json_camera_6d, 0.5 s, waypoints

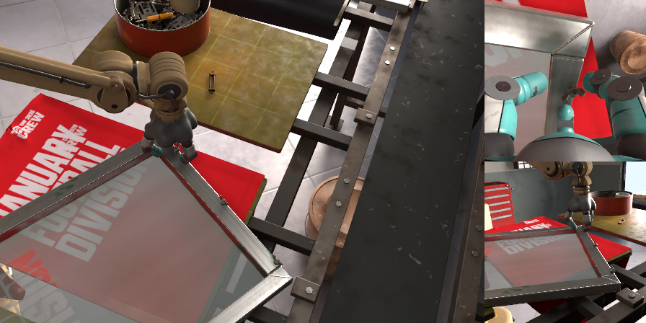R -153 -32 1180, -6 58 82, 95 -22 23, 45, tips 0 -33 119, 28 16 120, -29 17 119. Camera 1001, 6 -58 -81
{"arm": {"position": [-0.153, -0.032, 1.180], "rotation": [-0.310, -0.787, 0.533, 0.949, -0.220, 0.227], "gripper": 0.045, "thumb": [0.000, -0.033, 0.119], "index": [0.028, 0.016, 0.120], "middle": [-0.029, 0.017, 0.119]}}

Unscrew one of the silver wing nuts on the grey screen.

{"arm": {"position": [-0.153, -0.031, 1.180], "rotation": [0.694, -0.563, 0.450, 0.718, 0.591, -0.368], "gripper": 0.045, "thumb": [0.000, -0.034, 0.119], "index": [0.029, 0.016, 0.120], "middle": [-0.029, 0.017, 0.119]}}
